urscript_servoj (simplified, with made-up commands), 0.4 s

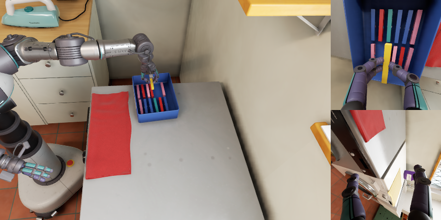R joints 108 35 69 120 33 51 -92, 413 -28 117, 77 39 -50, 44 23 87, 83, tips 0 -51 96, 8 50 97, -8 50 97. L joints 111 13 -68 56 -116 72 165, 387 461 92, 17 9 -98, -65 -74 -18, 6, tips 0 9 96, 8 -8 96, -8 -8 96. Torso joints 275. Camera 786 -18 776, -32 48 -81, 78 62 6
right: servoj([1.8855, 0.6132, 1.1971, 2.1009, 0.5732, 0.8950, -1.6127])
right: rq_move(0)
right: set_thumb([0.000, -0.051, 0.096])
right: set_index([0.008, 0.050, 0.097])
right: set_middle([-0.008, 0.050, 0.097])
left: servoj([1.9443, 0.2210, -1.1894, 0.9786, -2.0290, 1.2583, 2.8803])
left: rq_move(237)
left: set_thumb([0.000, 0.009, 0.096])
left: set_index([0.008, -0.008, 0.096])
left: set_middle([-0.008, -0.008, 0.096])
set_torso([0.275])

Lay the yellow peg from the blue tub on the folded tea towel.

right: servoj([1.8821, 0.6133, 1.1967, 2.1011, 0.5689, 0.8950, -1.6104])
right: set_index([0.008, 0.049, 0.097])
right: set_middle([-0.008, 0.049, 0.097])
left: servoj([2.0621, -0.1332, -1.1007, 1.4610, -2.0199, 1.1682, 2.8054])
left: rq_move(255)
left: set_thumb([0.000, -0.001, 0.091])
left: set_index([0.008, -0.001, 0.093])
left: set_middle([-0.008, -0.001, 0.094])
set_torso([0.276])
